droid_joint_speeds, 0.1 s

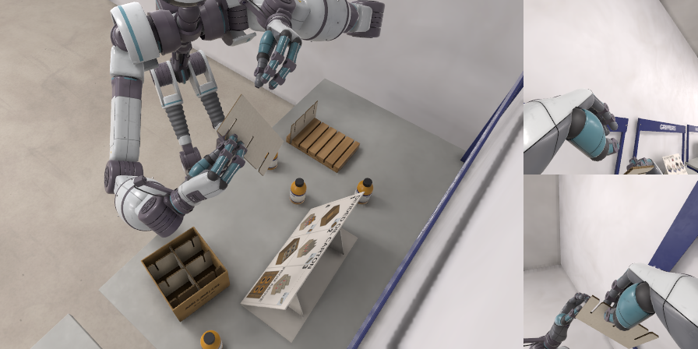R joints 84 25 -15 83 142 -55 8, 789 -130 528, -47 84 27, 80 27 54, 0, tips 22 49 153, 34 68 155, 9 68 154. L joints 132 44 -65 120 36 -61 108, 734 -16 636, 58 -70 -42, -76 -27 -60, 16, tips 21 -40 154, 34 -76 155, 9 -76 155. Torso joints 374. Base. Camera 1318 -330 1213, -51 27 -82, 46 89 1

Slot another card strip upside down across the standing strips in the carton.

[0.05, -0.44, 0.57, -0.40, -0.05, -0.22, 0.16, 1.00, 0.000, 0.000, 0.000, 0.000, 0.000, 0.000, 0.000, 0.000, 0.000, -0.04, -0.36, -0.07, -0.14, -0.25, -0.15, 0.11, 0.87, 0.000, 0.000, 0.000, 0.000, 0.000, 0.000, 0.000, 0.000, 0.000, 0.006, 0.000, 0.000, 0.00]
